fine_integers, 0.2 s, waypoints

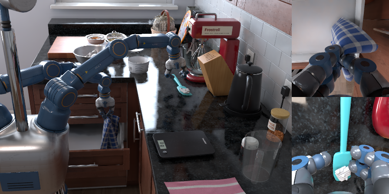R 313 -766 976, 12 -21 -97, 6 -98 21, 30, tips 0 -27 108, 15 25 109, -15 26 110. L 339 -369 730, 0 -3 -100, 0 -100 3, 0, tips 0 10 116, 18 -6 119, -16 -7 119. Camera -1348 -396 1664, 89 -11 -44, -11 -99 3
31265,-76612,97602,29241,1021,1665,2988,0,-2680,10796,1548,2545,10909,-1538,2591,10967,33877,-36935,73032,31109,38,43,0,0,998,11611,1819,-626,11878,-1599,-726,11929

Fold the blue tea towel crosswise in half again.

31262,-76634,97635,29242,1021,1665,2972,0,-2664,10760,1548,2484,10947,-1537,2521,10910,33879,-36935,73055,31106,42,44,0,0,226,11076,1563,-63,11595,-1522,-171,11648
